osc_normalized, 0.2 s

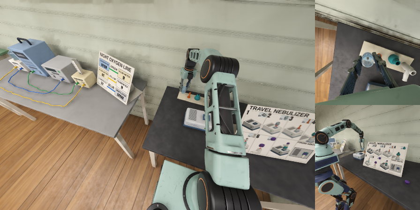R 678 168 91, 0 1 -100, 54 -84 0, 38. Base. Camera -9 159 708, 58 20 -79, 32 -95 0

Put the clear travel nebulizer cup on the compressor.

[-0.014, -0.002, 0.201, 0.001, -0.003, -0.028, 0.59, 0.000, 0.000, 0.000]
